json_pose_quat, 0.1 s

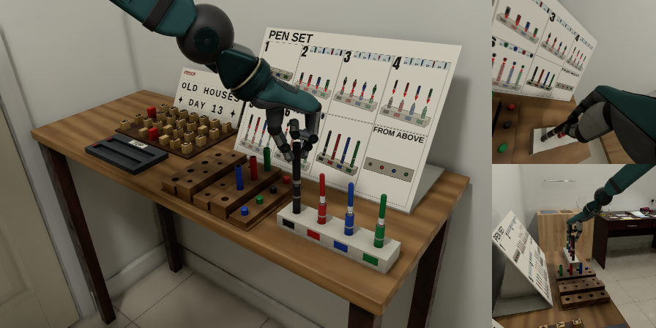R 657 -202 945, 5 -2 -100, 94 -34 6, 0, tips 16 36 124, 17 58 125, 6 45 62. Camera 322 -692 1257, 39 78 -48, 88 -48 -7
{"arm": {"position": [0.657, -0.202, 0.945], "rotation": [0.024, 0.819, 0.573, 0.016], "gripper": 0.000, "thumb": [0.016, 0.036, 0.124], "index": [0.017, 0.058, 0.125], "middle": [0.006, 0.045, 0.062]}}

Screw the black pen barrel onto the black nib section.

{"arm": {"position": [0.658, -0.202, 0.941], "thumb": [0.019, 0.054, 0.118], "index": [0.019, 0.041, 0.119]}}
